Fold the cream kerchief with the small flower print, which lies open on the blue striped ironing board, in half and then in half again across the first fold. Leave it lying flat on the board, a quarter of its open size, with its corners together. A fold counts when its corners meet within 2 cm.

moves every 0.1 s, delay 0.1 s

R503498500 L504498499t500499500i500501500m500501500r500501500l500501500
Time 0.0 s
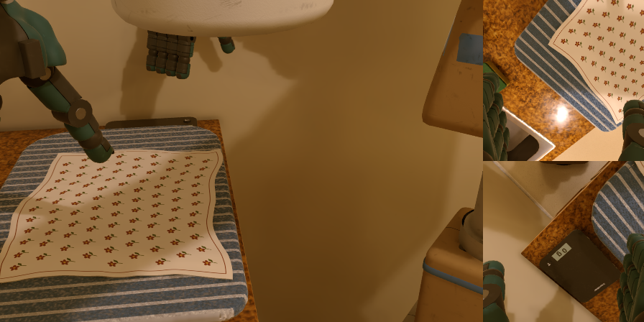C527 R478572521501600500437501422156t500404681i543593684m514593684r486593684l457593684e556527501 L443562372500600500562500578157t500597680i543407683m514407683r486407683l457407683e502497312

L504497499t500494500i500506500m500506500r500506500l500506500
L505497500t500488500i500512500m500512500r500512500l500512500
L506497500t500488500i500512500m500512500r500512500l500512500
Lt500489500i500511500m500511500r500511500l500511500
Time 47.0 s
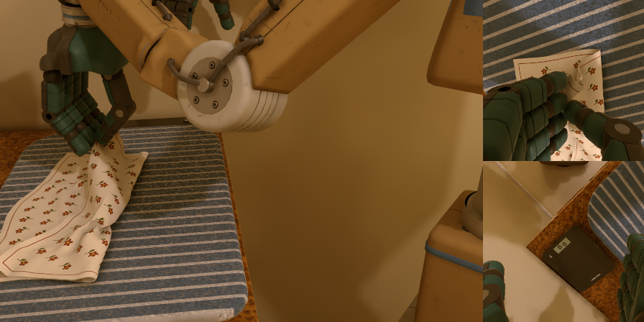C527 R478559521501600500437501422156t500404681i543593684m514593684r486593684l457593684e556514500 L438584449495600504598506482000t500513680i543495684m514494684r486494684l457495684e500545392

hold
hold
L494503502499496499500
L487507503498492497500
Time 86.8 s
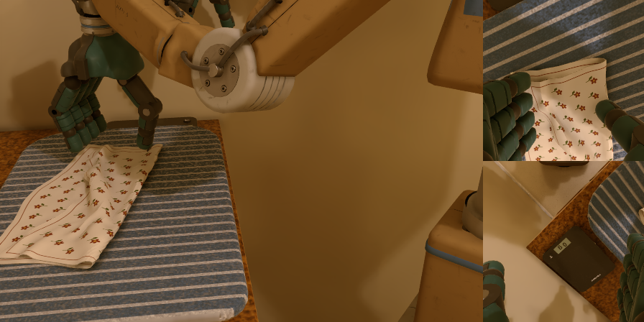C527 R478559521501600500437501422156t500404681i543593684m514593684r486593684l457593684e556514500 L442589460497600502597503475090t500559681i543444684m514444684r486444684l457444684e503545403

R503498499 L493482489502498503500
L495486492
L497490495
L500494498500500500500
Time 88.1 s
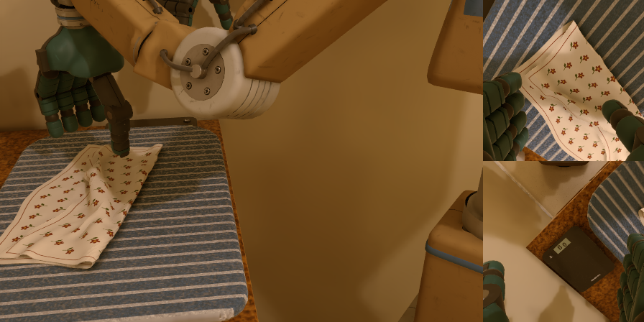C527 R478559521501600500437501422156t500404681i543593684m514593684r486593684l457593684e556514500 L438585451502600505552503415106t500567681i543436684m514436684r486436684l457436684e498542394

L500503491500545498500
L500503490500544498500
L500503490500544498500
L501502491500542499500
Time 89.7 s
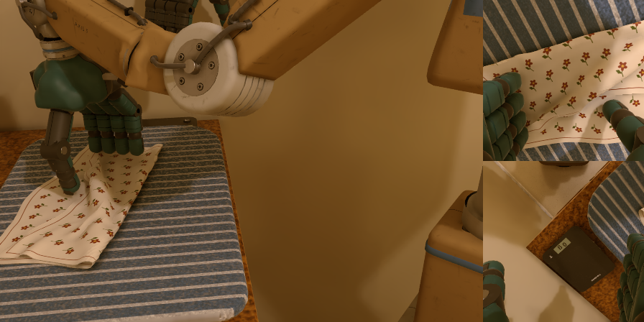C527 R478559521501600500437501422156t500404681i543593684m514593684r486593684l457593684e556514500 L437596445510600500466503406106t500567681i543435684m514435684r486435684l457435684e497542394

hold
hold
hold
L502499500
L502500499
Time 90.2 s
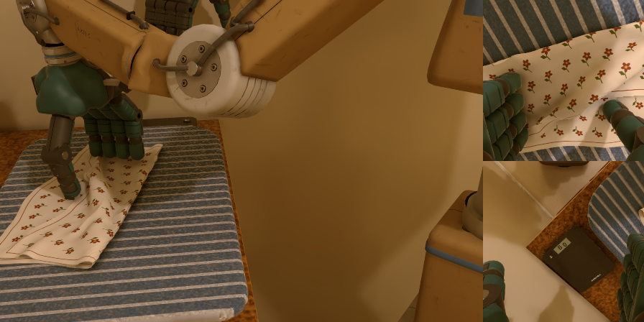C527 R478559521501600500437501422156t500404681i543593684m514593684r486593684l457593684e556514500 L437597445509600500466503406106t500567681i543435684m514435684r486435684l457435684e497542394

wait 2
L502500500501499500500t500507500i500494500m500494500r500494500l500494500
L503500501t500515499i500489500m500489500r500489500l500489500
L503500500501499500500t500517499
L503500500500498499500t500515499
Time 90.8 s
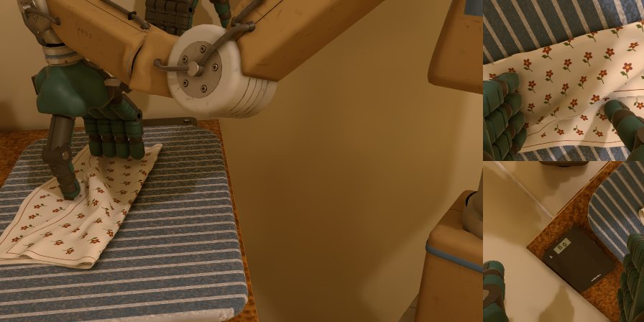C527 R478559521501600500437501422156t500404681i543593684m514593684r486593684l457593684e556514500 L437597445509600500467503406119t500574681i543429684m514429684r486429684l457429684e498542394

Lt500511499l500497500
L503499500501499500500l500498500
L502499500501499500500t500503500l500499500
L502499500500499500500t500494501i500501500m500501500r500501500l500501500
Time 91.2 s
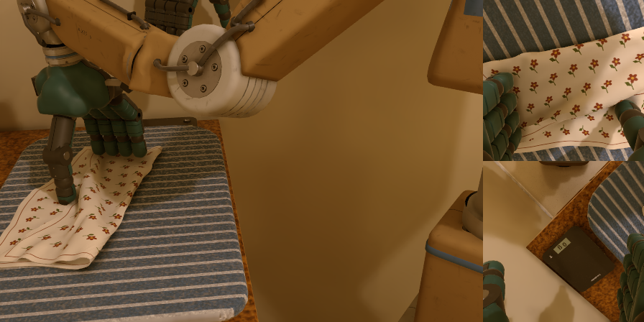C527 R478559521501600500437501422156t500404681i543593684m514593684r486593684l457593684e556514500 L437598445509600501469503405135t500585680i543425684m514425684r486425684l457425684e498542394

Lt500487502i500503500m500503500r500503500l500503500
Lt500482503i500506501m500506501r500506501l500506501
Lt500483503
Lt500489501
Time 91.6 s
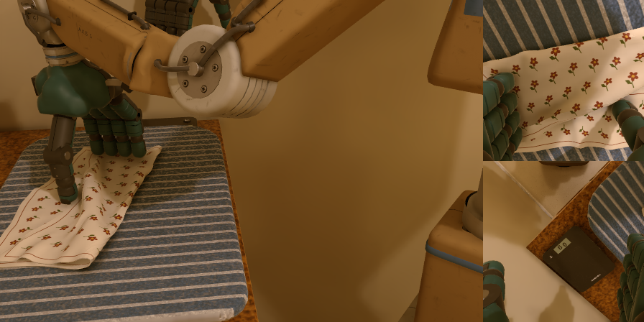C527 R478559521501600500437501422156t500404681i543593684m514593684r486593684l457593684e556514500 L437597445509600500470502405120t500574682i543429684m514429684r486429684l457429684e497542394

L503500500t500495501i500502500m500502500r500502500l500502500
Lt500500499
Lt500502499i500500499m500500499r500500499l500500499
Lt500502499
Lt500502499
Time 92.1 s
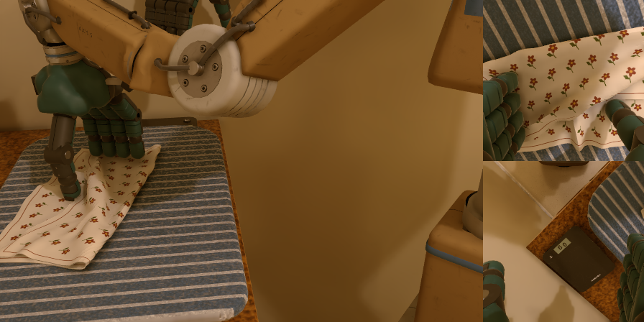C527 R478559521501600500437501422156t500404681i543593684m514593684r486593684l457593684e556514500 L437597445509600500470502405117t500572681i543430684m514430684r486430684l457430684e498542395

Lt500505500i500496500m500496500r500496500l500496500
L503500499501501499500t500510500i500490500m500490500r500490500l500490500
Lt500514500i500488500m500488500r500488500l500488500
L502500500501499500500t500513499i500488499m500488499r500488499l500488499
L502499500t500510499l500490499
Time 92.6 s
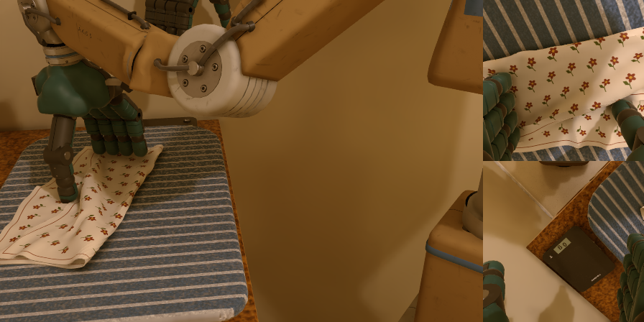C527 R478559521501600500437501422156t500404681i543593684m514593684r486593684l457593684e556514500 L437597445509600500470503405139t500584681i543420684m514420684r486420684l457420684e497542394

L503499500500499500500t500508499i500496500m500496500r500496500
L503499499500499499500l500498500
L503498500
L502495500500499500500
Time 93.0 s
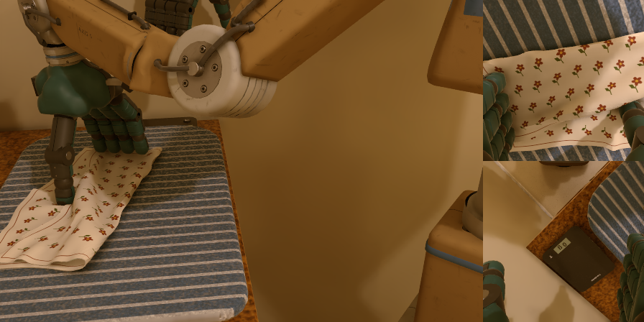C527 R478559521501600500437501422156t500404681i543593684m514593684r486593684l457593684e556514500 L437598445509600500471503404150t500591680i543415684m514415684r486415684l457415684e497542394

L502490500t500497501i500501500m500501500r500501500l500501500
L502482500t500492503i500503501m500503501r500503501l500503501
L502477500t500487504i500505501m500505501r500505501l500505501
L502474500t500487503
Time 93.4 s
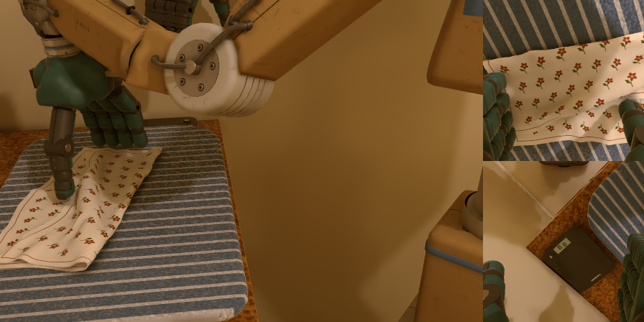C527 R478559521501600500437501422156t500404681i543593684m514593684r486593684l457593684e556514500 L437592445509600500472503404144t500587682i543417684m514417684r486417684l457417684e496541394

L502475500t500501498i500498499m500498499r500498499l500498499
L502484500
Lt500507497
L502498499
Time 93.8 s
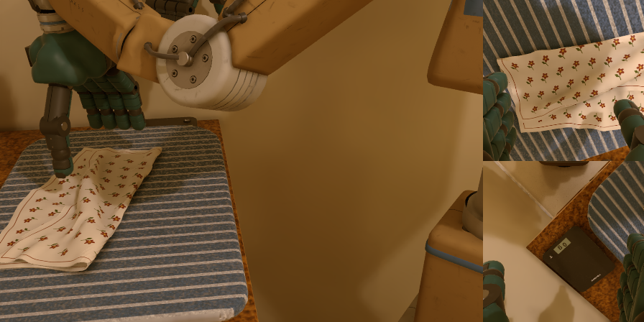C527 R478559521501600500437501422156t500404681i543593684m514593684r486593684l457593684e556514500 L437585445509600500471503404144t500585681i543416683m514416683r486416683l457416683e495539394

hold
L502498500500499500500t500498500i500503500m500503500r500503500l500503500
L503498502500491500500t500492500i500509500m500509500r500509500l500509500
L504498505499482500500t500488500i500512500m500512500r500512500l500512500
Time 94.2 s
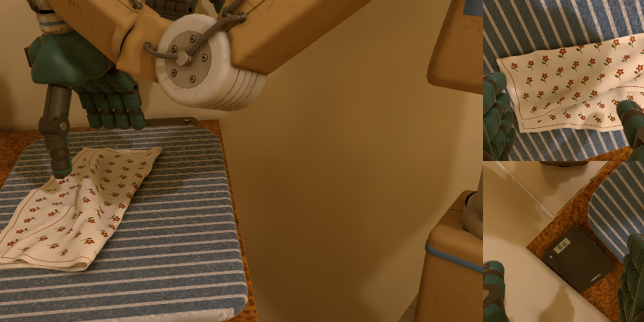C527 R478559521501600500437501422156t500404681i543593684m514593684r486593684l457593684e556514500 L437585446509600501477503403140t500585680i543419683m514419683r486419683l457419683e495539394

L505498506498478501500t500488500i500512500m500512500r500512500l500512500
L506498506498478501500t500489500i500512500m500512500r500512500l500512500
L506499505499478500500t500489500i500512500m500512500r500512500l500512500
L505499505499478500500t500489500i500512500m500512500r500512500l500512500
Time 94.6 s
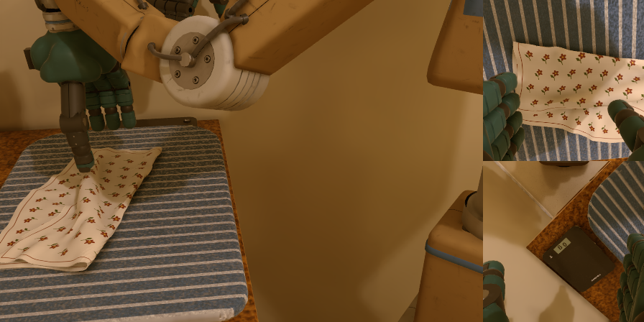C527 R478559521501600500437501422156t500404681i543593684m514593684r486593684l457593684e556514500 L439586448509600501510500401113t500572681i543434683m514434683r486434683l457434683e496540395

L505498505499478500500t500489500i500512500m500512500r500512500l500512500
L505498505498479501500t500489500i500512500m500512500r500512500l500512500
L505498505498479501500t500489500i500512500m500512500r500512500l500512500
L506499505499478500500t500489500i500505500m500505500r500505500l500505500
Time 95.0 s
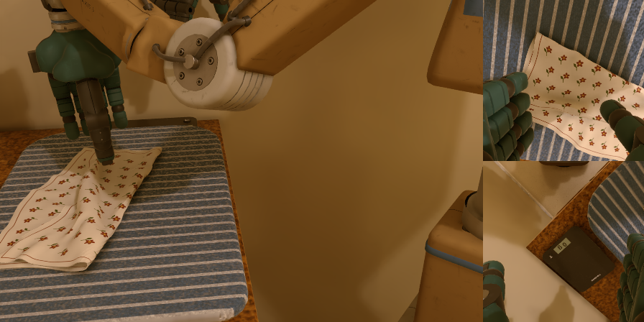C527 R478559521501600500437501422156t500404681i543593684m514593684r486593684l457593684e556514500 L440586451507600501546497411085t500560681i543449683m514449683r486449683l457449683e497541397

L506498505499478500500t500489500i500505500m500505500r500505500l500505500
L505499505498478500500t500495500
L505498505498478501500t500499500i500502500m500502500r500502500l500502500
L505498505499478501500t500499500
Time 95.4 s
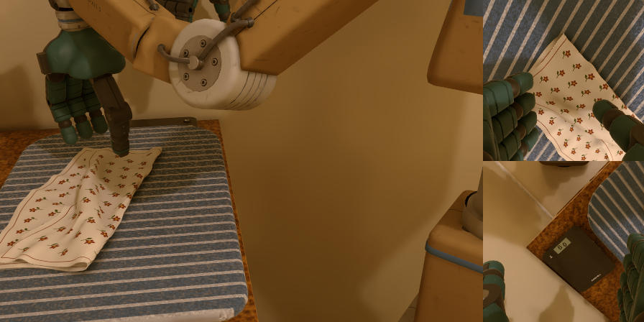C527 R478559521501600500437501422156t500404681i543593684m514593684r486593684l457593684e556514500 L441586453507600501570496429077t500554681i543452684m514452684r486452684l457452684e498542399

L505498505499479500500t500490499i500504500m500504500r500504500l500504500
L505499505498479500500t500498500i500501500m500501500r500501500l500501500
L505499506498478500500t500495500i500502500m500502500r500502500l500502500
L506499506499478501500t500501500i500499500m500499500r500499500l500499500
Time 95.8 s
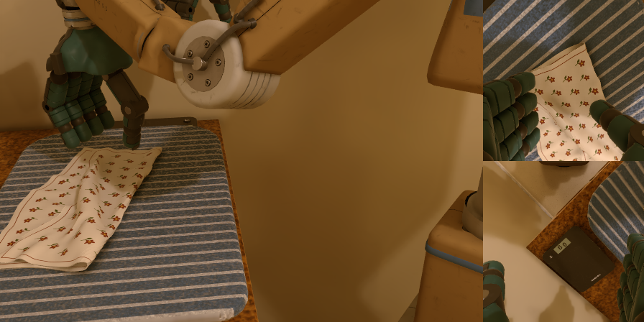C527 R478559521501600500437501422156t500404681i543593684m514593684r486593684l457593684e556514500 L443586455506600500590495456071t500550680i543453684m514453684r486453684l457453684e499542401

L505498505499478501500
L505498505498478500500
L505498505498478500500
L505499505499480501500
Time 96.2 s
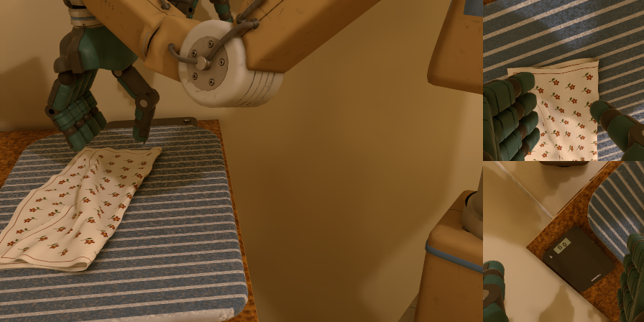C527 R478559521501600500437501422156t500404681i543593684m514593684r486593684l457593684e556514500 L444586458506600500599494488072t500550680i543453684m514453684r486453684l457453684e500542403

L504499503499488501500
hold
hold
hold
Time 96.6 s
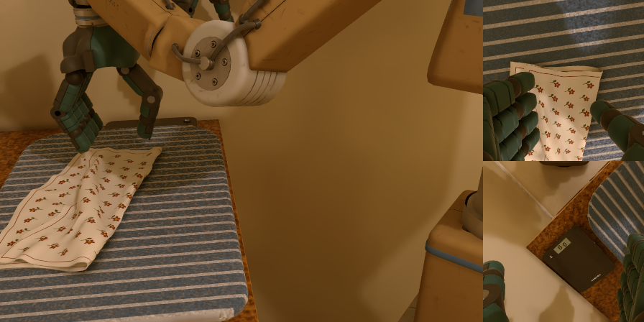C527 R478559521501600500437501422156t500404681i543593684m514593684r486593684l457593684e556514500 L444587458505600499600495499072t500550680i543453684m514453684r486453684l457453684e501543403

L501507497501498499500
L500515495501495499500
L501517495500496499500
L503513498500498500500
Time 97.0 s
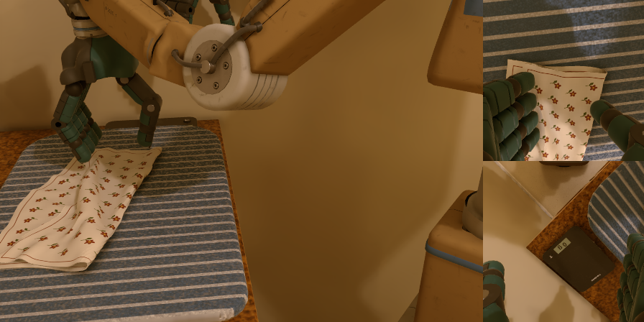C527 R478559521501600500437501422156t500404681i543593684m514593684r486593684l457593684e556514500 L444592457506600500600494504072t500550680i543453684m514453684r486453684l457453684e501544402

L505510499
L505507500
L505504500
L504503500
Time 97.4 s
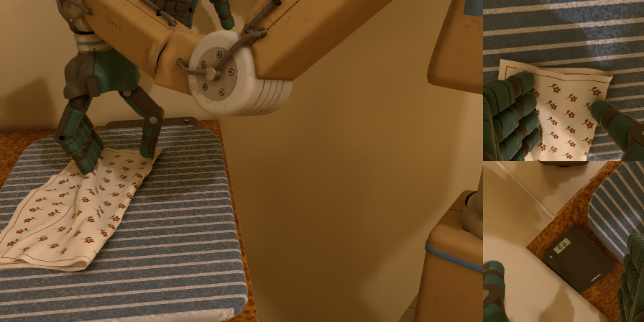C527 R478559521501600500437501422156t500404681i543593684m514593684r486593684l457593684e556514500 L445597457506600500600494505072t500550680i543453684m514453684r486453684l457453684e503545402

hold
hold
L502500500500500501500t500497500i500503500m500503500r500503500l500503500
L502500500500500502500t500495500i500505500m500505500r500505500l500505500
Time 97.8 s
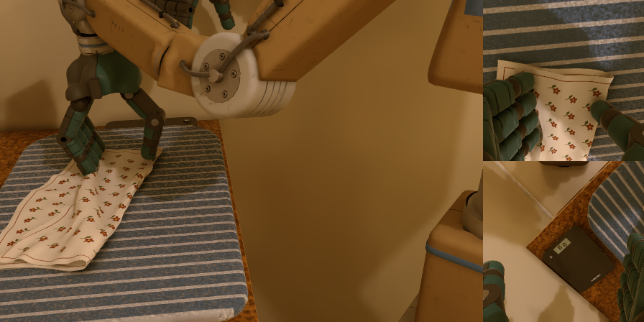C527 R478559521501600500437501422156t500404681i543593684m514593684r486593684l457593684e556514500 L445597457505600500600495505072t500550680i543453684m514453684r486453684l457453684e504546402

L501500500
L499500499t500495500i500505500m500505500r500505500l500505500
L499500499500500500500t500499500i500501500m500501500r500501500l500501500
L499500499t500490498i500504499m500504499r500504499l500504499
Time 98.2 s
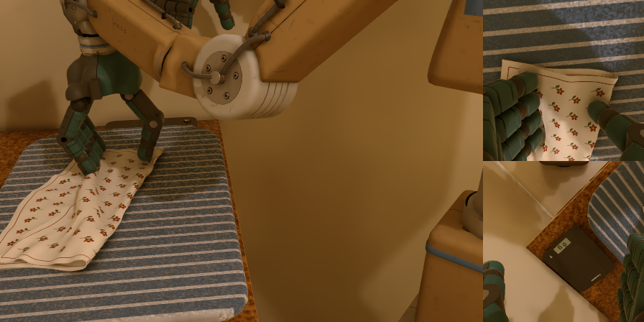C527 R478559521501600500437501422156t500404681i543593684m514593684r486593684l457593684e556514500 L444597457503600500600497505062t500546680i543458683m514458683r486458683l457458683e504546402

Lt500481496i500508499m500508499r500508499l500508499
L500499499500500500500t500479496i500509499m500509499r500509499l500509499
L502500500500500502500t500485497
L504500500500500504500t500509502i500496501m500496501r500496501l500496501
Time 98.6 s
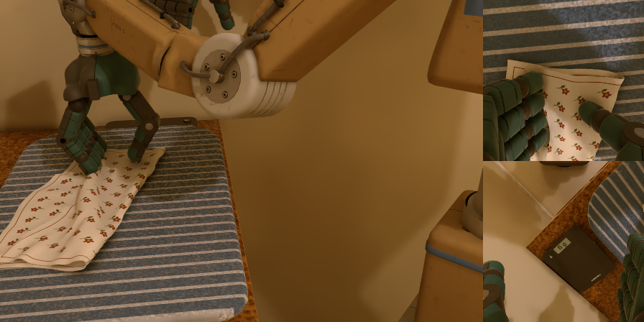C527 R478559521501600500437501422156t500404681i543593684m514593684r486593684l457593684e556514500 L443598457501600500600499504037t500529677i543466682m514466682r486466682l457466682e504546402

L504500500500500503500i500493501l500493501
L503499499i500491501r500493501l500491501
Li500493501r500495501l500493501
L501500499500500500500t500507501i500497500r500498500
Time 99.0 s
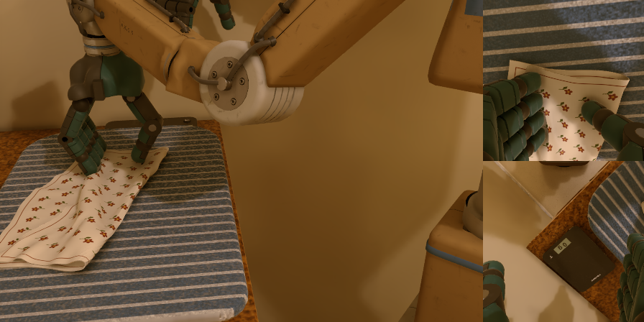C527 R478559521501600500437501422156t500404681i543593684m514593684r486593684l457593684e556514500 L444598457499600500600501504054t500539680i543460683m514460683r486460683l457460683e505548401

Lt500506501r500500501
Lt500506501i500499500m500501500r500501500
L502498500t500506501
Lt500506501i500499500
Lt500505501i500501500l500498501
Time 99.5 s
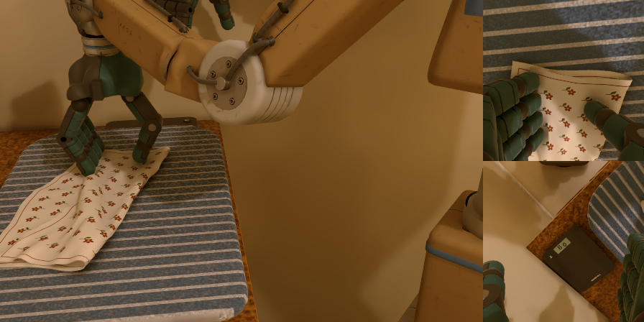C527 R478559521501600500437501422156t500404681i543593684m514593684r486593684l457593684e556514500 L444597457499600500600501504058t500543680i543459684m514459684r486459684l457459684e505547401

Ll500500501
Ll500501500
Lt500504501i500499500m500499500r500499500l500499500
L503495500t500508500i500495500m500495500r500495500l500495500
L503489500t500508500
L504488501500498500500t500505500
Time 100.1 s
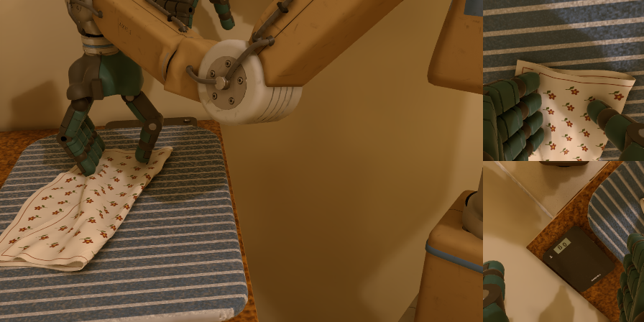C527 R478559521501600500437501422156t500404681i543593684m514593684r486593684l457593684e556514500 L444597457499600500600501504065t500548681i543458684m514458684r486458684l457458684e505547401

L506490502499494498500t500500499
L508493503499492496500t500498500
L508495504499491496500
L509496503499491496500t500498500
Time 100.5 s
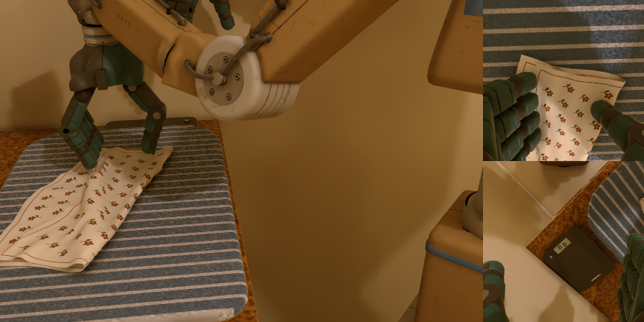C527 R478559521501600500437501422156t500404681i543593684m514593684r486593684l457593684e556514500 L446593458504600499599497515069t500550681i543455684m514455684r486455684l457455684e504546403

L510496503499491496500
L509496504499491496500
L508497504499491496500
L508500503499493496500
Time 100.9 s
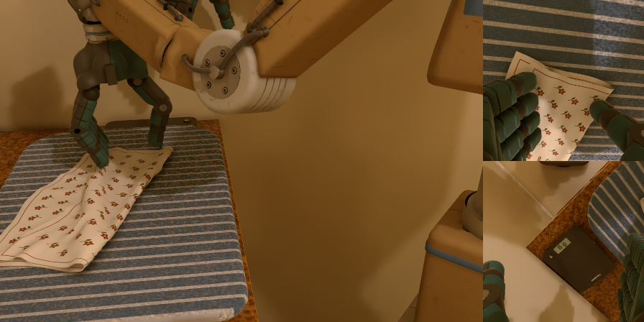C527 R478559521501600500437501422156t500404681i543593684m514593684r486593684l457593684e556514500 L449593460509600499596492527068t500549681i543455684m514455684r486455684l457455684e503544405

L507504502500496497500
L504505501500498499500
L503504499
L502503499
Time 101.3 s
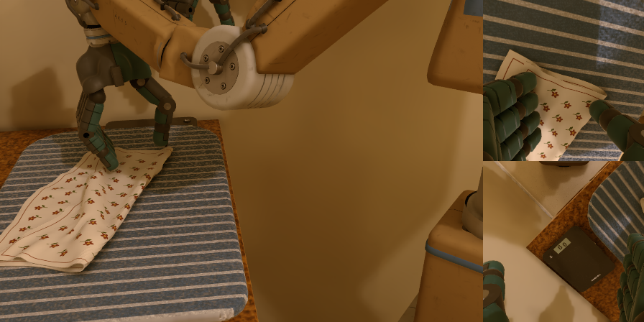C527 R478559521501600500437501422156t500404681i543593684m514593684r486593684l457593684e556514500 L451595460513599499594488533068t500549681i543455684m514455684r486455684l457455684e503544405

L502502500
hold
Li500499500
hold
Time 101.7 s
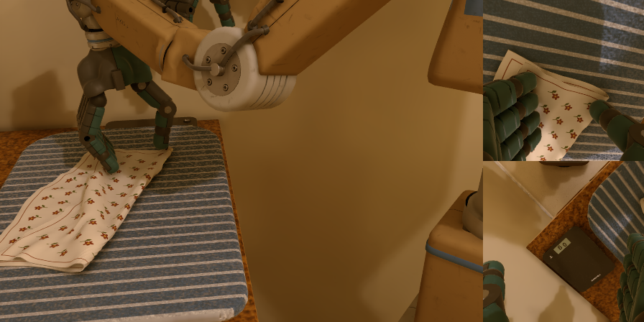C527 R478559521501600500437501422156t500404681i543593684m514593684r486593684l457593684e556514500 L451596460512599499594489533068t500549681i543455684m514455684r486455684l457455684e504545405

hold
L500500500
L499500500
L497500501i500498500
L496500501
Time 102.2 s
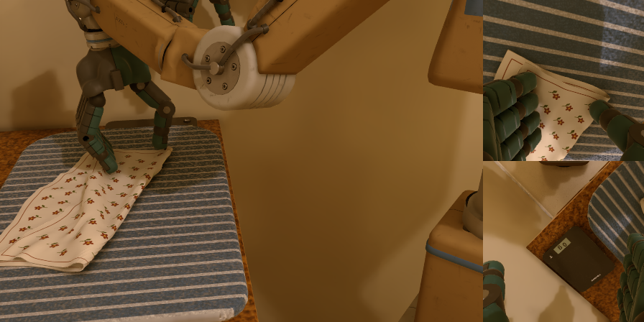C527 R478559521501600500437501422156t500404681i543593684m514593684r486593684l457593684e556514500 L450596461512599499594489533068t500549681i543455684m514455684r486455684l457455684e503544406

L495500501
L495500501
L496500501
L496500501
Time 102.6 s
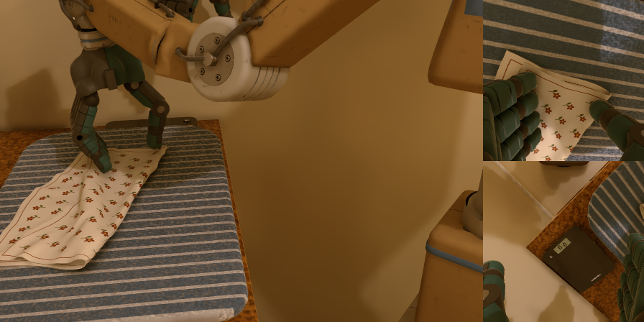C527 R478559521501600500437501422156t500404681i543593684m514593684r486593684l457593684e556514500 L447596462512599499594489533068t500549681i543455684m514455684r486455684l457455684e501541407

Li500497500
hold
hold
hold
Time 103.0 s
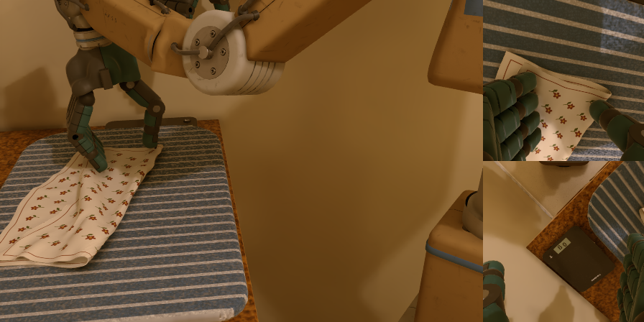C527 R478559521501600500437501422156t500404681i543593684m514593684r486593684l457593684e556514500 L445596462512599499594489533068t500549681i543455684m514455684r486455684l457455684e500540407

Lt500523500
hold
hold
hold
hold
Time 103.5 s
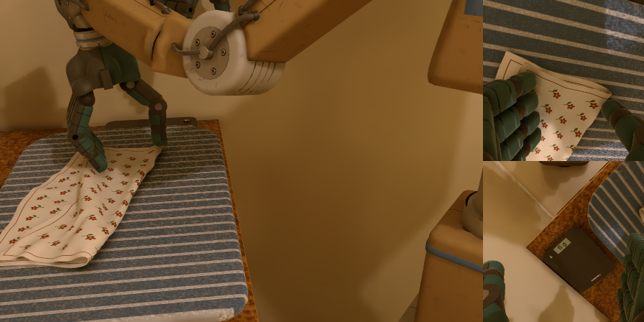C527 R478559521501600500437501422156t500404681i543593684m514593684r486593684l457593684e556514500 L445596462512599499594489533089t500570681i543455684m514455684r486455684l457455684e500540407

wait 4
Lt500507500
hold
hold
hold
